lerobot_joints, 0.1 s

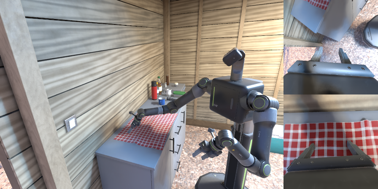R joints 40 30 48 9 -63 34, 695 -520 17, 41 -34 -84, -64 -76 0, 110. L joints 21 20 121 51 -106 -77, 497 176 161, 32 -49 -81, -85 21 -47, 55. Torso joints 772. Camera 1047 769 830, -33 -88 -34, -93 37 -6
{"right_j1.pos": 39.6, "right_j2.pos": 29.8, "right_j3.pos": 47.5, "right_j4.pos": 8.7, "right_j5.pos": -62.7, "right_j6.pos": 33.8, "right_grip.pos": 100, "left_j1.pos": 21.2, "left_j2.pos": 19.9, "left_j3.pos": 121.1, "left_j4.pos": 51.1, "left_j5.pos": -106.5, "left_j6.pos": -76.8, "left_grip.pos": 50, "t1.pos": 772.0}

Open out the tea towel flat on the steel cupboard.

{"right_j1.pos": 41.1, "right_j2.pos": 29.4, "right_j3.pos": 43.9, "right_j4.pos": 8.1, "right_j5.pos": -60.5, "right_j6.pos": 33.5, "right_grip.pos": 100, "left_j1.pos": 21.2, "left_j2.pos": 19.8, "left_j3.pos": 120.9, "left_j4.pos": 51.0, "left_j5.pos": -106.5, "left_j6.pos": -76.9, "left_grip.pos": 50, "t1.pos": 771.9}
